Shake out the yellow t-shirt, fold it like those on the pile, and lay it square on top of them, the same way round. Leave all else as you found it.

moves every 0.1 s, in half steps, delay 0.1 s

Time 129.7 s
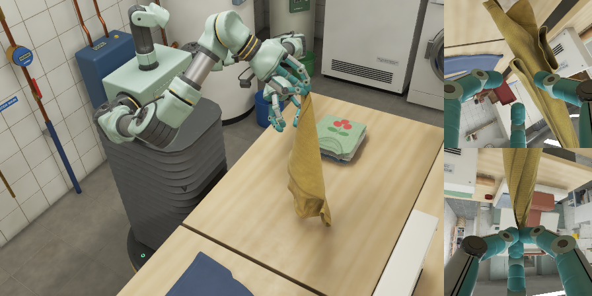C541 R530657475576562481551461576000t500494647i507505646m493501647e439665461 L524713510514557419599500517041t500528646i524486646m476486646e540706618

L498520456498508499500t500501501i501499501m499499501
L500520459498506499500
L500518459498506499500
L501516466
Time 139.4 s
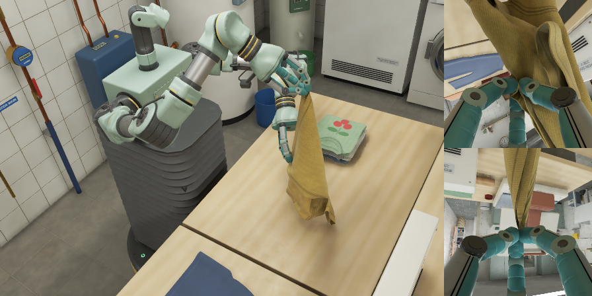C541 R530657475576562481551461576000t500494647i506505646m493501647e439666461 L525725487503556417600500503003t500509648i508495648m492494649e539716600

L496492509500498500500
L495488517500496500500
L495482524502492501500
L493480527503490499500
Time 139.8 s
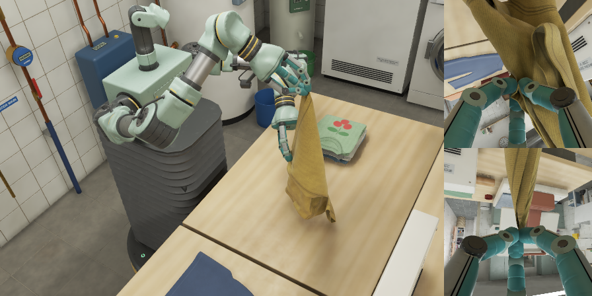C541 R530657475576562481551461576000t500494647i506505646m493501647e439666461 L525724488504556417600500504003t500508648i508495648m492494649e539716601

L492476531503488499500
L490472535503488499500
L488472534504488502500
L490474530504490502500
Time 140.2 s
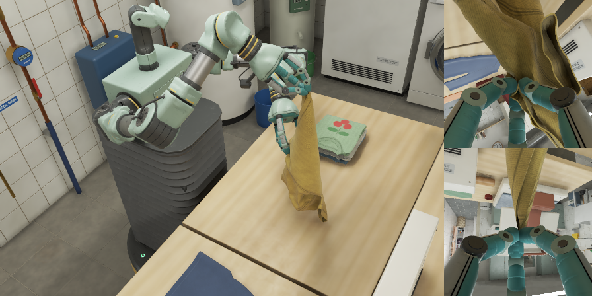C541 R530657475576562481551461576000t500494647i506505646m493501647e439666461 L524721494509557418599500511003t500508648i508495648m492494649e540712604

L491478527502490501500
L494482521502492501500
L496488516
hold
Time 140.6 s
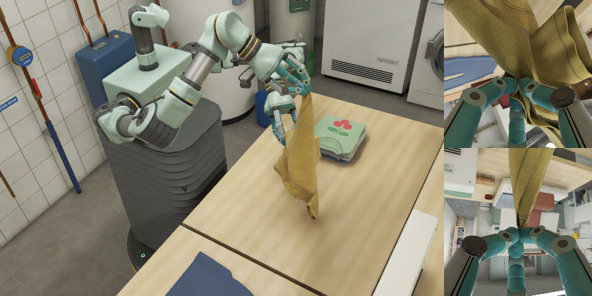C541 R530657475576562481551461576000t500494647i506505646m493501647e439666461 L523717499514558420598500517003t500508648i508495648m492494649e540708606

hold
hold
hold
hold
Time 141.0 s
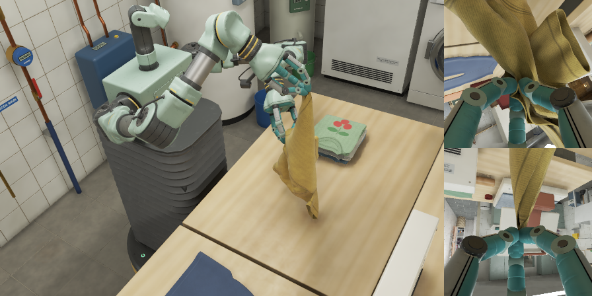C541 R530657475576562481551461576000t500494647i506505646m493501647e439666461 L523717500515559420598500518003t500508648i508495648m492494649e540707607

hold
hold
hold
L496502494498502499500e500504496
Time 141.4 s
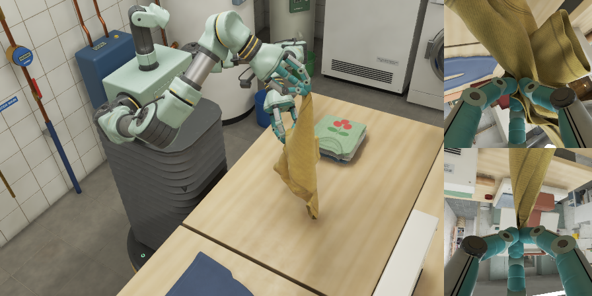C541 R530657475576562481551461576000t500494647i506505646m493501647e439666461 L523717500515559420598500518003t500508648i508495648m492494649e540707607

L495508485498504499500e500510494
L496514479498508499500
L497518475498510499500
L498520473498512499500
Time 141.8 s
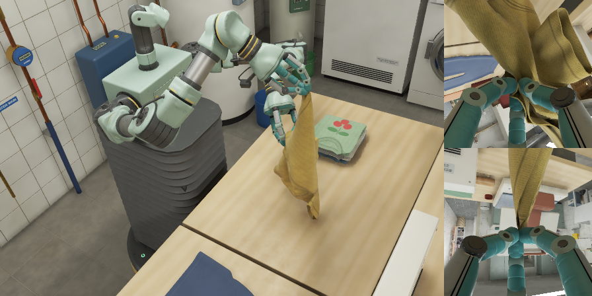C541 R530657475576562481551461576000t500494647i506505646m493501647e439666461 L523718498513558419599500516003t500508648i508495648m492494649e540708606

L498520473496512498500
L498520473496512498500
L499516476496512498500
L501514477498510499500
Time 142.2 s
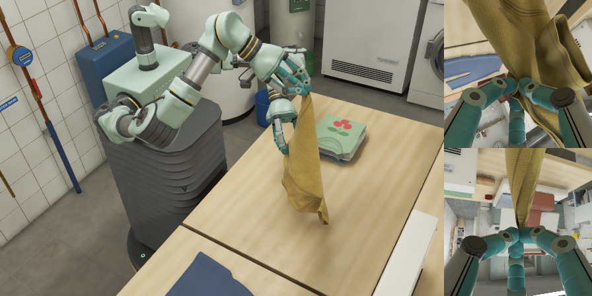C541 R530657475576562481551461576000t500494647i506505646m493501647e439666461 L523722492507556418600500509003t500508648i508495648m492494649e540713603

L499510480498508499500
L499506487
hold
hold
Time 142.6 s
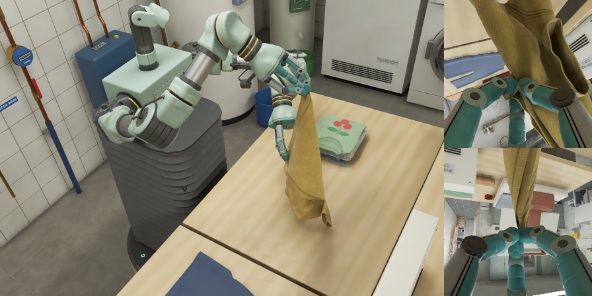C541 R530657475576562481551461576000t500494647i506505646m493501647e439666461 L523725488503556417600499503003t500508648i508495648m492494649e539715601

hold
hold
Lt500489494i488508492m515510491
Lt500495496i494504494m508506494
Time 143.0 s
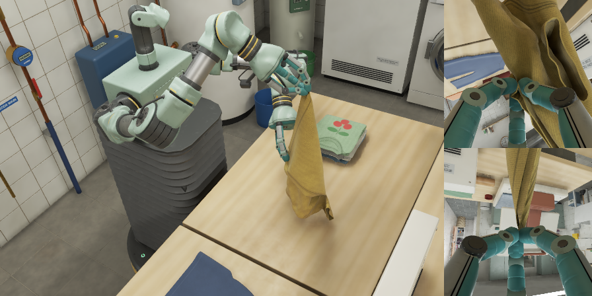C541 R530657475576562481551461576000t500494647i506505646m493501647e439666461 L523725488503556417600499503003t500508648i508495648m492494649e539715601

Lt500506498i504498497m497500497
Lt500513499i510494499m490496498
Lt500513499i511493500m488495499
hold
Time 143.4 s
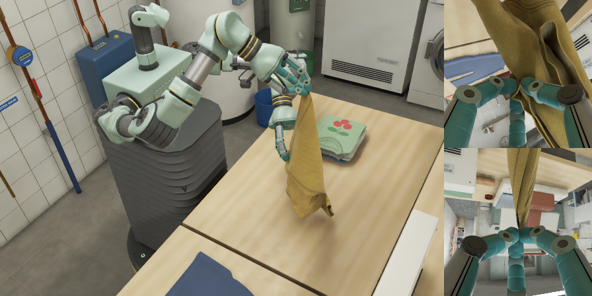C541 R530657475576562481551461576000t500494647i506505646m493501647e439666461 L523725488503556417600499503011t500514647i511494646m489493646e539715601

Lt500503500i504498500m496498500
hold
Lt500499500
hold
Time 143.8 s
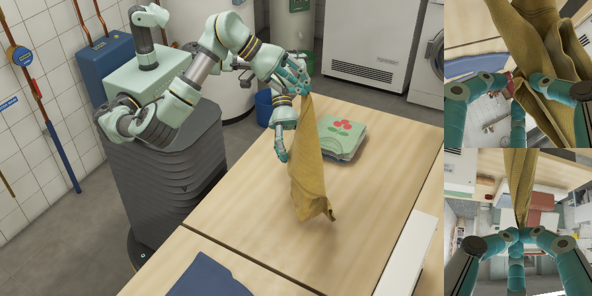C541 R530657475576562481551461576000t500494647i506505646m493501647e439666461 L523725488503556417600499503029t500523646i519489646m481489646e539715601

hold
hold
hold
hold
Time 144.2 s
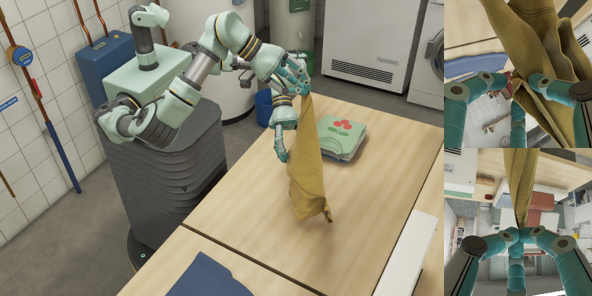C541 R530657475576562481551461576000t500494647i506505646m493501647e439666461 L523725488503556417600499503028t500522646i519489646m481489646e539715601

hold
hold
hold
hold
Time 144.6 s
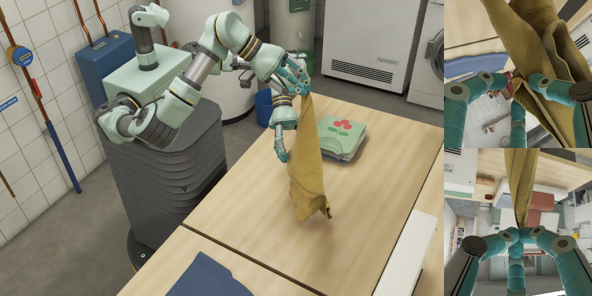C541 R530657475576562481551461576000t500494647i506505646m493501647e439666461 L523725488503556417600499503028t500522646i519489646m481489646e539715601

hold
hold
hold
hold
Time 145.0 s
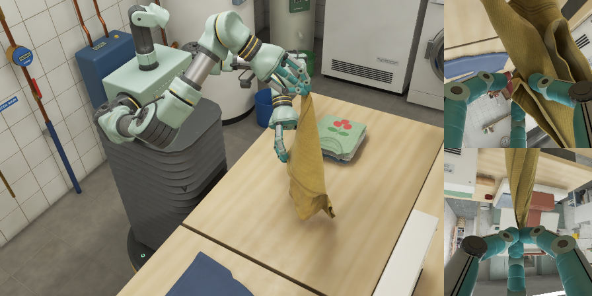C541 R530657475576562481551461576000t500494647i506505646m493501647e439666461 L523725488503556417600499503028t500522646i519489646m481489646e539715601

hold
hold
hold
hold
hold
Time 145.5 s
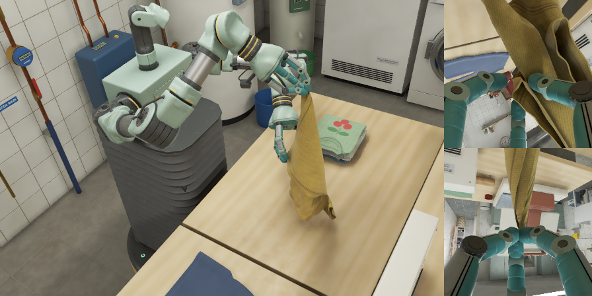C541 R530657475576562481551461576000t500494647i506505646m493501647e439666461 L523725488503556417600499503028t500522646i519489646m481489646e539715601

hold
hold
hold
hold
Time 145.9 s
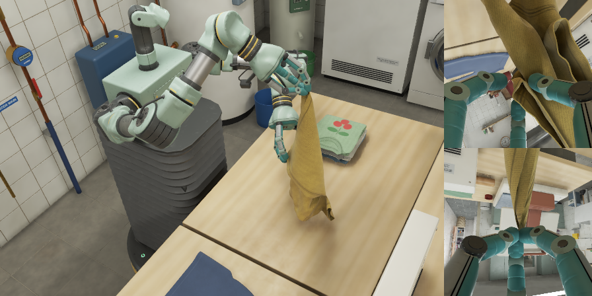C541 R530657475576562481551461576000t500494647i506505646m493501647e439666461 L523725488503556417600499503028t500522646i519489646m481489646e539715601

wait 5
L498496506
L495494511
L496492516
L496492516
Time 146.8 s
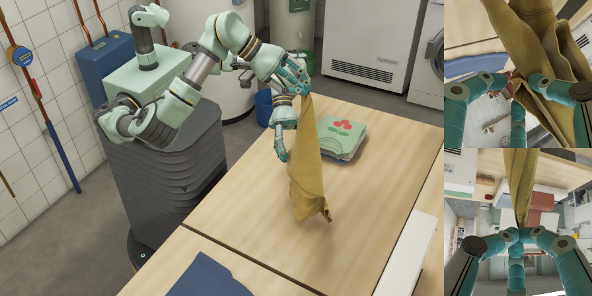C541 R530657475576562481551461576000t500494647i506505646m493501647e439666461 L523725489503556417600499503028t500522646i519489646m481489646e539715602

L495494511
hold
hold
hold
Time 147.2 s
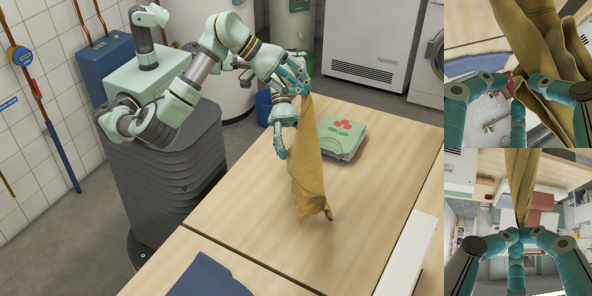C541 R530657475576562481551461576000t500494647i506505646m493501647e439666461 L522724491503555417600499503028t500522646i519489646m481489646e539715603

hold
hold
hold
hold
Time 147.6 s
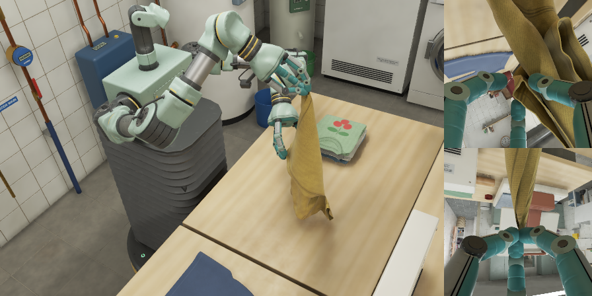C541 R530657475576562481551461576000t500494647i506505646m493501647e439666461 L522724491503556417600499503028t500522646i519489646m481489646e539715603

hold
hold
hold
hold
